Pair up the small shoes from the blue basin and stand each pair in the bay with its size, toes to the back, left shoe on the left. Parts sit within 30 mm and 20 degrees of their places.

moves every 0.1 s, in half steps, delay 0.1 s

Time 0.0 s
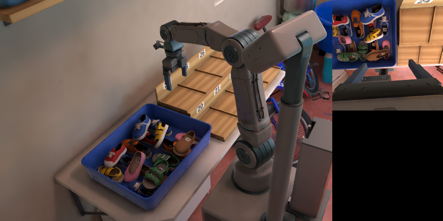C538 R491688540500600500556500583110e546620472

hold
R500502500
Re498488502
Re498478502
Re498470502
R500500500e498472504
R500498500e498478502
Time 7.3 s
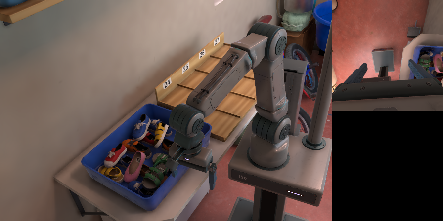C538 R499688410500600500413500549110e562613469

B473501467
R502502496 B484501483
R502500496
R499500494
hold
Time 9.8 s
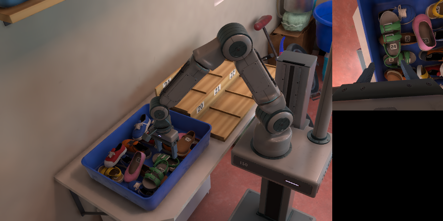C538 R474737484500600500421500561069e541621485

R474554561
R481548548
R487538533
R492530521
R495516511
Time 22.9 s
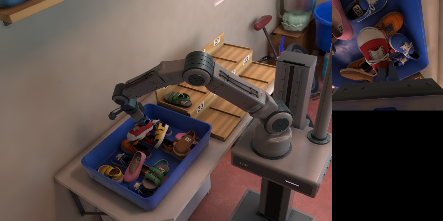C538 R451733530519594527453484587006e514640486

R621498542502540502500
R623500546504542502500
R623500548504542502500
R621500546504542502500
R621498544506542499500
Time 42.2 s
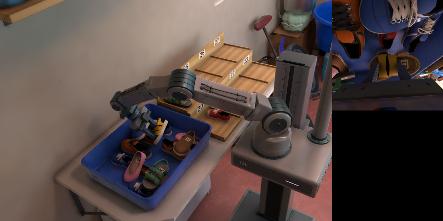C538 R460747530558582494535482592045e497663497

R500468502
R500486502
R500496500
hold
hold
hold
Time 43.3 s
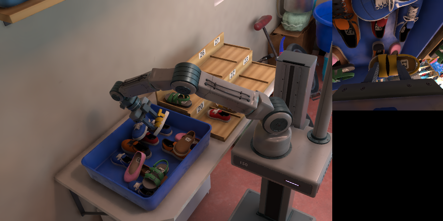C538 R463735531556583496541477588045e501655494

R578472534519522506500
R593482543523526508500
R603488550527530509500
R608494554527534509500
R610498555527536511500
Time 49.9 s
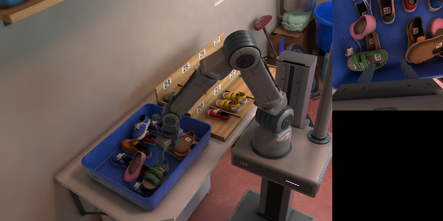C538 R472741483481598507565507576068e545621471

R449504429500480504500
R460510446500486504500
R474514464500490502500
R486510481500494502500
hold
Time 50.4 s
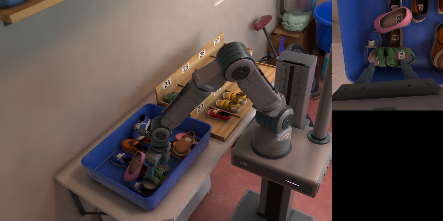C538 R462744468478597505553507585068e539626464

hold
hold
R496516502500500498500
R490530505
R488538505
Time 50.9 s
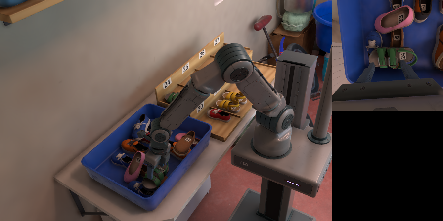C538 R461746468478598505553507585068e538627463

R490538505500500498500
R494532503
R494524501
R498514500
hold
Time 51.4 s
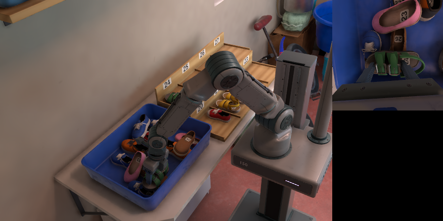C538 R459754469479598505553507585068e531632462

hold
R500498500500500500460
R500498500500500500460
R498500500500498500460
R500500500500498500490
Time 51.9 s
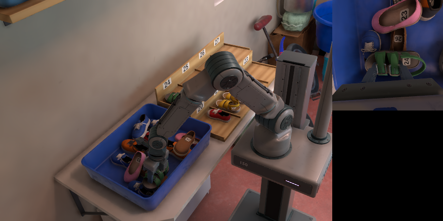C538 R459754469479598505553507585051e530632462

R498498500500500500490
R498486500498500502490
R500470500
R502454500500500500500
R502448498
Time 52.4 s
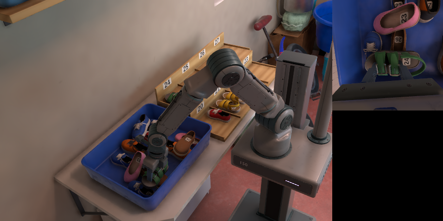C538 R459750469479598504552508585051e532630463

R500450500
R500458500
R500476502
hold
R500500500
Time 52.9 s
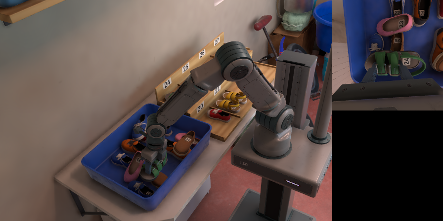C538 R459740469479598505552507585051e538626465

hold
R500496500
R502480502498506500500
R503462508498510498500
R508448523496514498500
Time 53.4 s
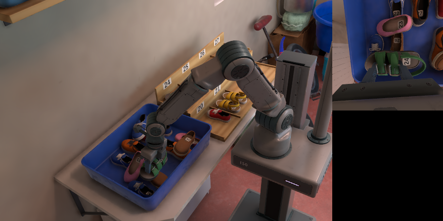C538 R459738469479598504554508584051e539625465

R512446539496518498500
R518452561496524498500
R524462576496526496500
R527472594494530497500
R531482605494534497500
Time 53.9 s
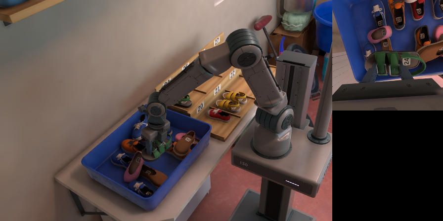C538 R464726484482598504570510571051e547620472

R531488607494536497500
R533494605493536495500
R533494605493536495500
R533494607493536495500
R533492605494536497500
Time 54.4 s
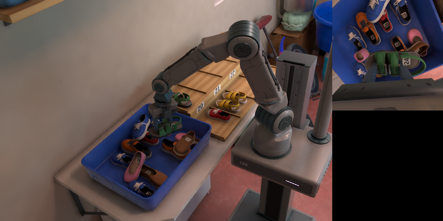C538 R472723512487599503589511544051e548617481

R532492603496536496500
R532494603495536494500
R532494601495538494500
R532494603497538494500
R534494603498536496500
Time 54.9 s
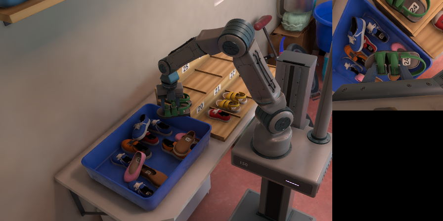C538 R481722539492600501599508511051e544619488

R532494603498536496500
R533494605497538494500
R531494605497536494500
R531494605497536494500
R533498607498536496500
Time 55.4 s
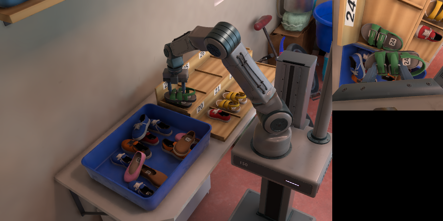C538 R489720567497600500597503478051e534624497

R533504605498534496500
R530514600500532496500
R527524588499528494500
R521540566500524496500
R513554547500522498500
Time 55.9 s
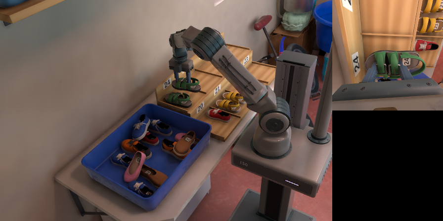C538 R497724593501600498587498451051e523634513

R505560526502516498500
R495558513502510498500
R491544507
R491528507500502500500
R496514504
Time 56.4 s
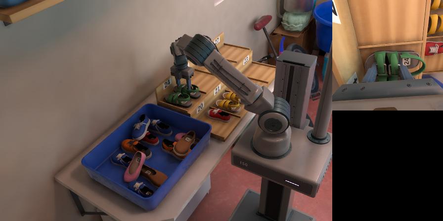C538 R497738598502600499581497442051e516643521

R498504502
hold
hold
R500500500500500500500
hold
hold
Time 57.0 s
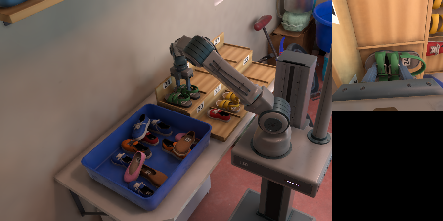C538 R497738599503600497581496441051e515644522

hold
R500500500500500500514
R500500500500500500508
hold
hold
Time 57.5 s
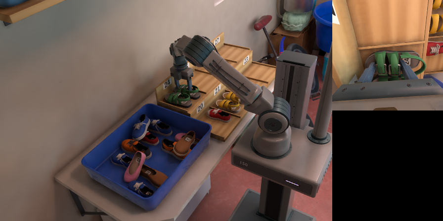C538 R497739599503600497581496441065e515644522

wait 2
R500500500500500500504
hold
R500494500
R498478502502500502500
R496460502502496502500
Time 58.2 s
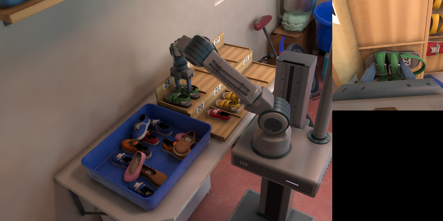C538 R497738599503600497581496441059e516644522

R496446498502488500500
R491448489500474498500
R481468472498458496500
R472488461496446496466
R470500459495440494500
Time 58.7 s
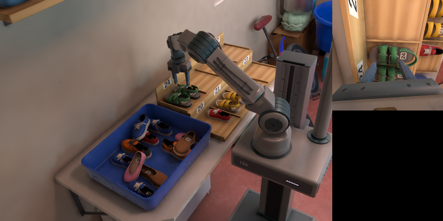C538 R494727596504600499590496457059e519639518

R472502461495440494500
R474502460493440495500
R474504460493442495500
R474504462494442497500
R472504463492442497500
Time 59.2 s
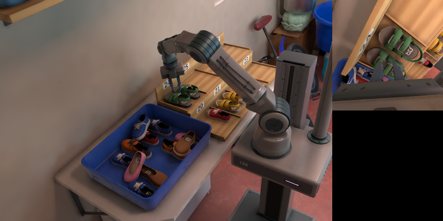C538 R487728586510599498599490510025e520637515

R472504465492440497500
R471506469491440495500
R469506471489442495500
R469506471490442497500
R469506473490442497500
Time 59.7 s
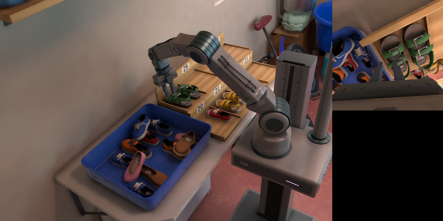C538 R478729576516599496575490565025e519638514

R467506475488442497500
R465506475488442497500
R466506477488442497500
R466504477488442497500
R464504481485442495500
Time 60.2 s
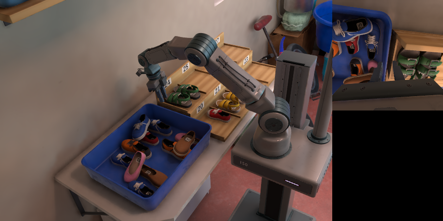C538 R470731570520598495536497593025e517640515

R462504484486444497500
R460506484484444498500
R460506484484442498500
R461506488484442498500
R459506488484444498500
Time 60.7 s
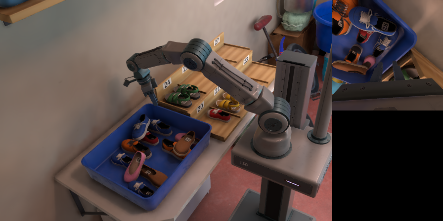C538 R460732565526596494484510598025e512647519

R459506490482444498500
R459510490482444498500
R459512490482444498500
R457516488480444498500
R459522490480444498500
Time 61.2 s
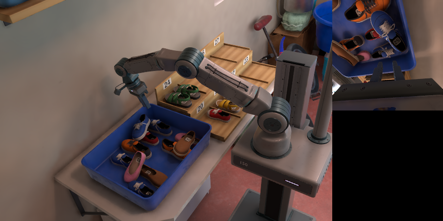C538 R449734562531595493438526574025e505658524

R465532491478444500500
R473536493480448500500
R483538496482454500500
R492534497486464499500
R498518498492482499500
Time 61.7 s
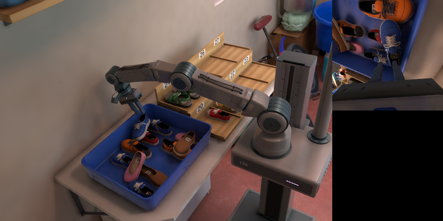C538 R441742560536593492412536531025e499675528

R500504500
hold
hold
R508514497498500504500
R518530494497500508500
